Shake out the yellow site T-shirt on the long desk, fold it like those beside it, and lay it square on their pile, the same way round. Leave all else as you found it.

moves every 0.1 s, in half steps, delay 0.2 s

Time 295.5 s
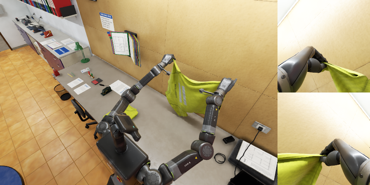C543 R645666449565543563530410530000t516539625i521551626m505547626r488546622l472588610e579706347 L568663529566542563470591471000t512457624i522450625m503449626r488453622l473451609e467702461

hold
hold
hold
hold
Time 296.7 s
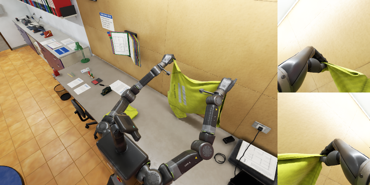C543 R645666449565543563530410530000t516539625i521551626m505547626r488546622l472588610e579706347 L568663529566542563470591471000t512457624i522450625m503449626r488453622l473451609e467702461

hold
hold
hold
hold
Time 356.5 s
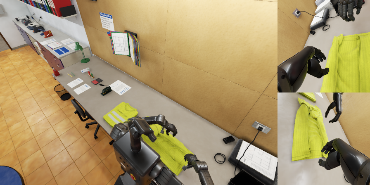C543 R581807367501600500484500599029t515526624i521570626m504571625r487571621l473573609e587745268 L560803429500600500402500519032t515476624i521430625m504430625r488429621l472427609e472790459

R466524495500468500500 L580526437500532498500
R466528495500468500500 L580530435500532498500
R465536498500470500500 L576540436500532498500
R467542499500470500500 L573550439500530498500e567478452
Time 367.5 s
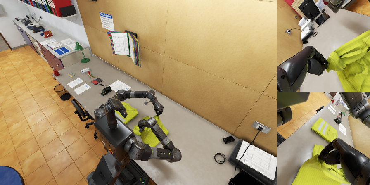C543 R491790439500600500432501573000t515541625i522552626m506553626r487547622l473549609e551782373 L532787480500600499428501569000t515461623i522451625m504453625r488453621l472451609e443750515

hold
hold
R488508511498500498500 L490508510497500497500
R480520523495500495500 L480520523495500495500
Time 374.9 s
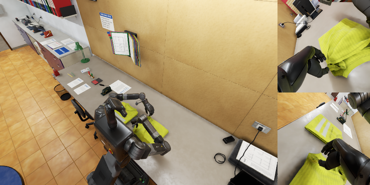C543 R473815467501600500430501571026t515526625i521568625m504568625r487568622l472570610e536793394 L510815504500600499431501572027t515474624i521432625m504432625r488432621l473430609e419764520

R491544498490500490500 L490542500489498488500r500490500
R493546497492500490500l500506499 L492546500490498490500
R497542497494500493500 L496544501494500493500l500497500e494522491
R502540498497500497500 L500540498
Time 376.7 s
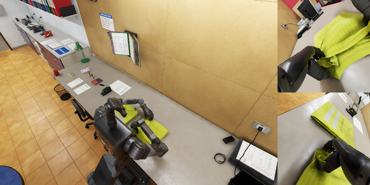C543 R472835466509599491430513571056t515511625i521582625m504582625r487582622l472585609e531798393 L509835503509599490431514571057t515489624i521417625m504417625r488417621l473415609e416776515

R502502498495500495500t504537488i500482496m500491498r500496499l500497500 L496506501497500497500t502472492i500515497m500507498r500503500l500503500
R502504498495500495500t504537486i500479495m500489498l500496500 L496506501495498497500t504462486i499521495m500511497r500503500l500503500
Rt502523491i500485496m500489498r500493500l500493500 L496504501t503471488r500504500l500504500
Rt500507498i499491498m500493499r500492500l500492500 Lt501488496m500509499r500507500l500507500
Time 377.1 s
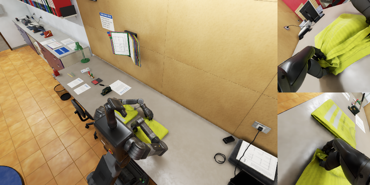C543 R472836466512599488431517570020t516536621i521568624m504573624r487574621l473576609e530797395 L509835503512598487432518571030t516471622i521428625m504425624r488427622l473425609e415777515

Rt499500502i499493499m500497501r500493500l500493500 Lt500500501i500508499r500507500l500507500
Rt499495503i500495500r500494500l500494500 Lt499505504i500505500m501504501r500506500l500506500
Rt499493503i500497500r500496500 Lt499507504i500503500r500505500l500504500
Rt499494503r500496500l500496500 Lt499507503i500502500r500504500l500504500
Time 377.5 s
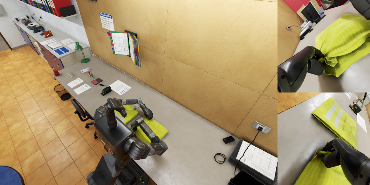C543 R472836466513598487431519570004t517545619i520564624m504565624r487565621l472567609e530797396 L509835504513598485432520570004t517453618i520437624m504433624r488434622l472432609e415778514

Rt499494503i500499500m500500501 Lt499505502m500502500r500504500
R500500498500500498500t501506499i500495499m500497500 L498504498500500500500t501493498i500507499m500505499
Rt503521491i500487496m500493498r500498500l500499500 Lt503479491i500514496m500509498l500501500
Rt504531484i499482493m501490497l500498500 Lt504470484i499518493m500511496l500501500
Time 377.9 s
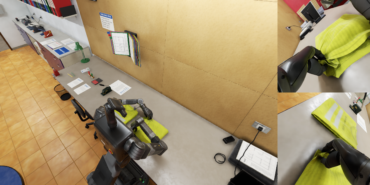C543 R472836466513598487431519570009t516538622i521562624m504564624r487561621l472562609e530797396 L509835504513598485432520570011t516462622i521438624m504434625r488439622l472437609e414777514

R500500500498500498500t504529484i499482493m501491497r500497500 L496504499500500500500i499518492m500511496r500502500l500502500
R500500498t504529484l500498500 Li499518493l500503500
Ri500481493m500491497r500497500l500498500 L496506499498500500500m501511497
R500500498500500498500t504530483i500480492m500490496l500498500 L498504498t504475486i500519492r500502500
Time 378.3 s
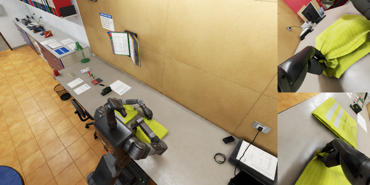C543 R472836466515598486431520570003t516542622i520560624m505560624r487559621l472560609e530797397 L509835503514598485432521570002t516455620i520440624m504438624r488441622l472439609e414778514

Rr500498500l500498500 L498504498500500500500i500520492m501511496l500501500
R502500498498500498500t504531483m500490496r500498500 L498504498500500500500t504474486m500511496r500502500l500502500
Rl500498500
Rt503531482i496480492m500489496r500498500 Lt505474485i501521492
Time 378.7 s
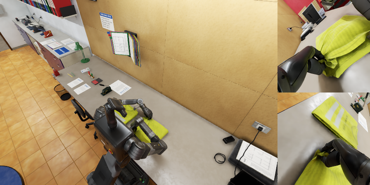C543 R472836466515598485431521570002t517542622i523559625m504560624r487557622l472558609e529796398 L509835503515597483432522570001t515455620i519440624m504439625r488443622l472441609e414778514

Rt503531482 Lt505473485m501512496r500502500l500501500
Ri498479491
Rt505532482i501478491r500498500 Li499522491m501512495l500501500
Lt504472484m501512495r500502500l500502500
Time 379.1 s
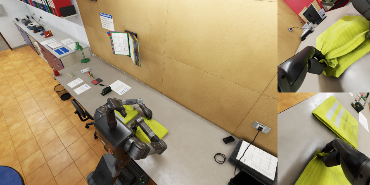C543 R472836466516597484432522569002t515542622i518560625m504559625r487555622l472556609e529796398 L509835503516597483432523570000t516455621i521440625m503439625r488444622l472443609e414778514

Rl501499500
R502498498m501489496 L497502497t504473484i491518492m501513495
R503486497 L497492497t504473484i490516493
R507472494i503478491 L499480494r500501499
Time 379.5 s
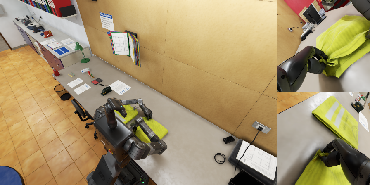C543 R472836466516597484432522569002t514542622i517559625m504559625r487554622l472556609e529796398 L509835503516597483432523570000t516453621i530445624m504440625r488446622l472445609e414778514

R508456492m501489495 L504464491i494519491l500501500
R508446488503500503500t506533482r501499499 L510450488503500503500i497521491m500514494r500501500
R511442485508500507500l500499500 L513444485508500507500t508474485e512464518
R515448484508500507500t506533481 L515446484510500508500i500522490m501515493
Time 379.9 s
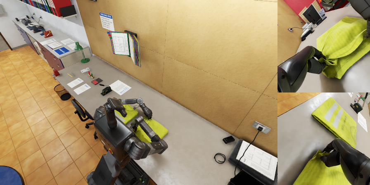C543 R473831465516597484431522569001t514542622i516559625m504558625r487554622l473555609e531795398 L509831503515597483432523570000t512452620i521443625m504439626r488447621l472445609e413777515

R513456487508500507500t506533481i503477490m501488495r500499500 L515454484508500507500t508473484r500502500
R510468490505500505500 L512466487505502505500m502515493l500501500
Ri500476490r500498500 L507482492
R502494498t503534481l500499500 L502492498500500502500
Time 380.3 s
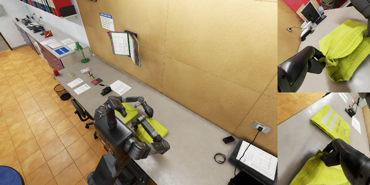C543 R475821463512599489431516570001t515543623i519560626m504559625r488553622l473554609e535793396 L511821500511599488431516571000t512452620i523444625m503439626r488448622l472446609e416771518

Ri491481491m500486493 L500498498
Rt505534481i492480491r500499500
Rl500499500
Ri491483492r500499500
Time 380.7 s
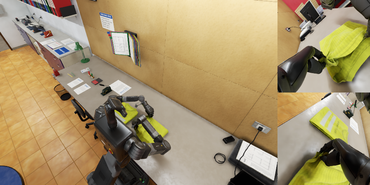C543 R476819462510599490431515570000t515543623i528556625m505560626r488552622l473554609e536792395 L512820500509599489431514571000t513452620i523445625m505439626r488449622l472447609e417769518

hold
Ri493481491
hold
R498502498 L496502501500500498500
R493514506 L488516513494500493500
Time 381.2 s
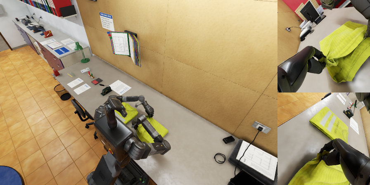C543 R476819462510599490431515570000t513546622i526555625m505560626r488552622l473553609e536792395 L512819500509599489431514571000t513452620i523445625m505439626r488449622l472447609e417769518

R488526511 L480528523490500490500
R486534511500500498500 L477536526489500488500
R486536509495500495500 L479536523487500487500
R485538507487500488500 L482538520484500485500
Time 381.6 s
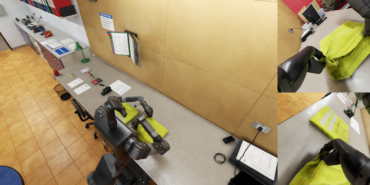C543 R475823464511599490431515570000t513546622i526555625m505560626r488552622l473553609e534793396 L510823503514598484432521570000t513452620i523444625m505439626r488449622l472447609e414772517

R486534503484500485500 L485532518484500485500
R492518502 L492518510
R498504498497500495500
R501498496
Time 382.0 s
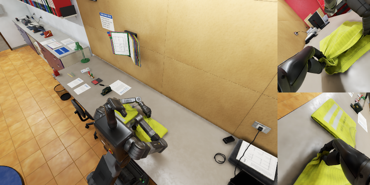C543 R472830465518597482432525569000t513546622i526555625m505560626r488551622l473553609e530794400 L507830506523594475435534568000t513452620i523444625m505439627r488449622l472447609e411779514

L501498496
hold
hold
Lt506481490i497515493m500512494r500497500l500497500
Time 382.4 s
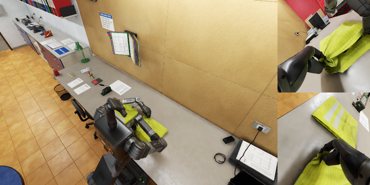C543 R472830465519596481432527569000t513546622i526555625m505560626r488551622l473553609e530794402 L507830507523594474435535568000t513452620i523444625m505439627r488449622l472447609e411779514

Lt504501500i498501498m500502497r500490500l499492500
Lt502519504i499490500m500494499r500485500l499486500
Lt502524505i499487501m500493499r500488500l500489500
Lt502524504i498487501m500492500r500491499l500492500
Lt501511501i498494500m500496500l501494500
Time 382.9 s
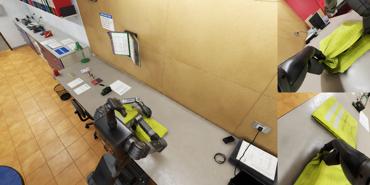C543 R472830465519596481432527569000t513546622i526555625m505560626r488551622l473553609e529794402 L507831507523594475435535568008t514461622i522439625m504436625r488437622l472437609e411779514

Lt500502500i499499500m500499500
Lr500499500
Lm500501500
hold
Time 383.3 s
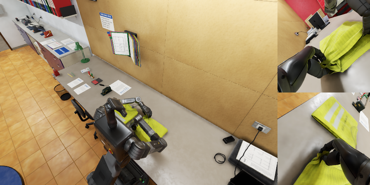C543 R472830465519596481432527569000t513546622i526555625m505560626r488551622l473553609e529794402 L507831507523594475435535568031t515476625i521431626m504431625r488431621l473429609e411779514

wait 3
L493480506502500502500
L488462511503500503500
L488450511505500505500e484466520
L494450501508500507500
L501450494508500508500
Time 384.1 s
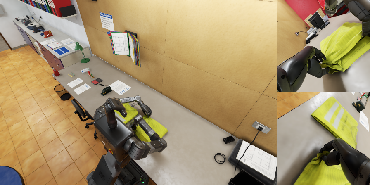C543 R472830465519596481432527569000t513546622i526555625m505560626r488551622l473553609e529794402 L505826508522594476434533568030t515476625i521431626m504431625r488431621l473429609e409778515

L506452489508500508500
L504468489506500507500
hold
hold
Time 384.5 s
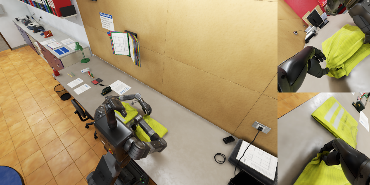C543 R472830465519596481432527569000t513546622i526555625m505560626r488551622l473553609e530794402 L505817508517597481433526569030t515476625i521431626m504431625r488431621l473429609e409771518

hold
hold
Lt500498500i500498500m500497500r500499500l500497500
Lt500490500i500487500m500488500r500487501l502493500
Li499483501m500483503r501483502l502485498
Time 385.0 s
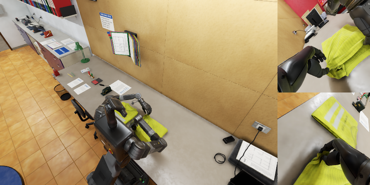C543 R472830465519596481432527569000t513546622i526555625m505560626r488551622l473553609e530794402 L505817508516597481432525569030t515475625i521431626m504431625r488431621l473429609e409770519

Li500483500m500483502r500483501l501485498
Li500483499m500483501r500483500l499486497
Li501483498m500483500r499483498l498486496
Li501483497m500482499r499483497l497486495
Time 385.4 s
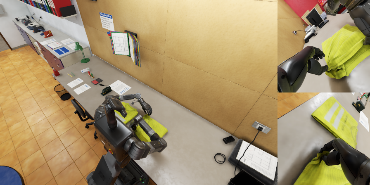C543 R472830465519596481432527569000t513546622i526555625m505560626r488551622l473553609e530794402 L505817507516597481432525569038t515466625i521413626m504413628r488413623l474413608e409770519

Li501486496m500482497r499484496l498489495
Li501489497m500483496r499488497l498492496
Li500492497m500487496r500492498l499495498
Li500494498r500494499
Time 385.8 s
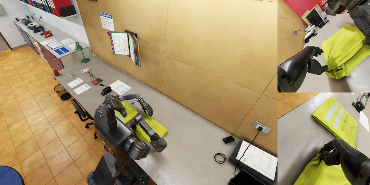C543 R472830465519596481432527569000t513546622i526555625m505560626r488551622l473553609e530794402 L505817507516597481432525569057t515466625i522394623m504393627r487394620l471399603e409770519

Li500496498r500495499l499497499
Lr500496499l499496498
hold
L490502502497500497500
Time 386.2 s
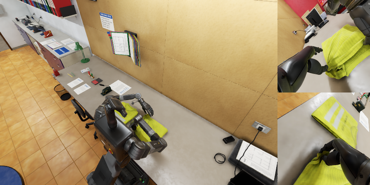C543 R472830465519596481432527569000t513546622i526555625m505560626r488551622l473553609e530794402 L505817507516597481433525569068t515465625i522385620m504381623r486383618l470392600e409770519

L472508512492500492500
L454518524486500485500
L442526535479500478500
L450532532479500478500
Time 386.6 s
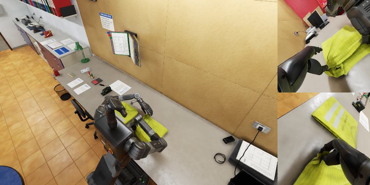C543 R472830465519596481432527569000t513546622i526555625m505560626r488551622l473553609e530794402 L502818509520595478434530569069t515465625i522383619m504380623r487382617l470391599e407771518

L468536521482500483500
L489536506
L500536498
R502498498 L501534496500500500500e509508494
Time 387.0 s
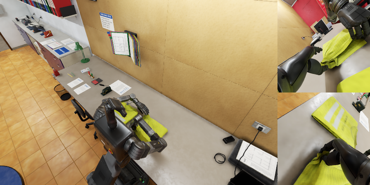C543 R472830465519596481432527569000t513546622i526555625m505560626r488551622l473553609e530794402 L494824514532588466439547563069t515465625i522383619m504380623r487382617l470391599e399778515

L501534496
L499532496
L499528494
L501516496
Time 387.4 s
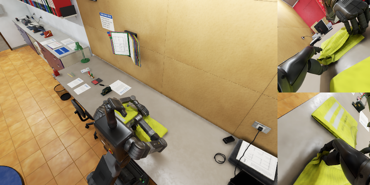C543 R472830465519596481432527569000t513546622i526555625m505560626r488551622l473553609e530794401 L494831514533588465439548563069t515465625i522383619m504380623r487382617l470391599e402780513

hold
hold
L500498498t500501500
hold
hold
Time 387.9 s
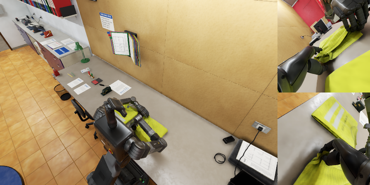C543 R472830465519596481432527569000t513546622i526555625m505560626r488551622l473553609e530794401 L494835514532588465439547563069t515465624i522383619m504380623r487382617l470391599e403782512

L503500493
L508502488t500502500
L517504482
L520504477t500504500
L523504474t499505500
L523504472t499506501
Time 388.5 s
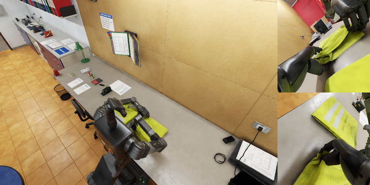C543 R472830465519596481432527569000t513546622i526555625m505560626r488551622l473553609e530794401 L496835512533588466439547563068t515464624i522383619m504380623r487382617l470391599e403783512

L525504472t498507501
L525504472t498503501
L525504472t499499501
L525504472t500494500
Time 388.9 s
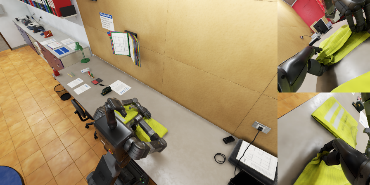C543 R472830465519596481432527569000t513546622i526555625m505560626r488551622l473553609e530794401 L501835508532588466439547563070t515466623i522383619m504380623r487382617l470391599e406784511

L519504475t501491499
L514502480t501494499
L508500488t500499500
Lt500506502e503494503
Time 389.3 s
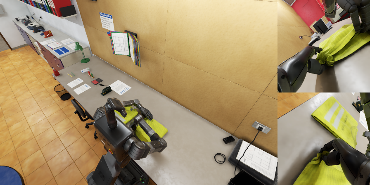C543 R472831465519596481432527569000t513546622i526555625m505560626r488551622l473553609e530794401 L505836503532588466439547563062t514459623i522383619m504380623r487382617l470391599e408785510

Lt500508502
Lt501514503
Lt501518502
Lt501519502i500502501m500505501r500505502l501501500
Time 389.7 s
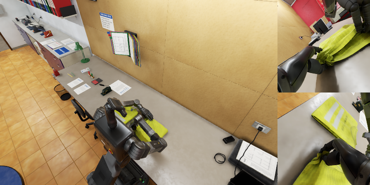C543 R472830465519596481432527569000t513546622i526555625m505560626r488551622l473553609e530794401 L506836503532588465439547563064t515461623i522383619m504380623r487382617l470391599e409784511

Lt500497500i499516506m500518502r501516504l502508505
Lt500498501m500517502
Li499513504
Lt500497501i499509501m500507501r500507501l501504502
